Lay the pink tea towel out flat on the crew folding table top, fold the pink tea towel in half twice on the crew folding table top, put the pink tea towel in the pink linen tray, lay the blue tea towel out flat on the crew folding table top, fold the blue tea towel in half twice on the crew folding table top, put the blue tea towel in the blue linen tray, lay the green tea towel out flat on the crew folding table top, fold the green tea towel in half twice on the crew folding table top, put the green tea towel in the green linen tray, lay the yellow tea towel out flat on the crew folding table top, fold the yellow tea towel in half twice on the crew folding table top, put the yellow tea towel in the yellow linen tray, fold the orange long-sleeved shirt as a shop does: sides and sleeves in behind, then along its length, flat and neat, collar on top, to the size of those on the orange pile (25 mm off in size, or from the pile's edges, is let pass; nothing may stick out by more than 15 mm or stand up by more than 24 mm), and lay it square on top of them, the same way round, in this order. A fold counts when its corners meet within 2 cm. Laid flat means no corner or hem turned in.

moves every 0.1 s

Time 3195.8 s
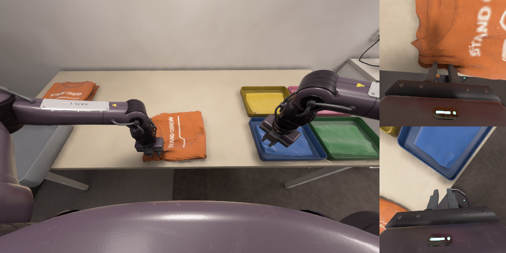C555 R580624320511599509564500423020e624531268 L458653319500600500600500501026e397550297 E500555

L499514499
L500505498
L500495498
L501484498
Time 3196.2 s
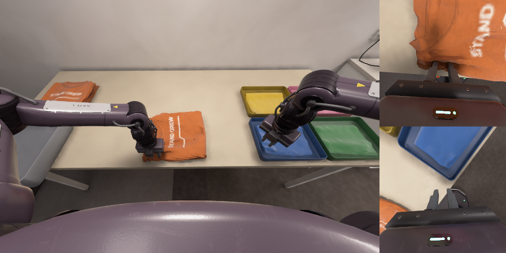C555 R580624320511599509564500423020e624531268 L459654319500600500600500501026e397551298 E500555

L504477497
L513482493500503500500
L522491488500505500500e516495512
L529498486500506500500e523498516
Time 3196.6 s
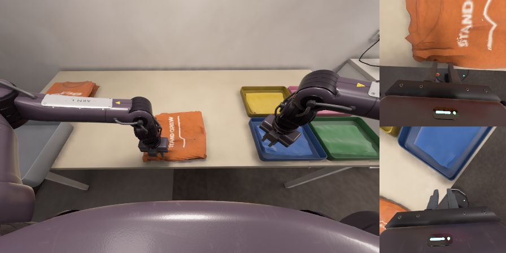C555 R581624320511599509564500423020e624531268 L466647315500600500600500496026e399548299 E500555

L530502486500506500500e525502516
L520509491500504500500e518506512
L507515498500502500500e510507506
L500517502
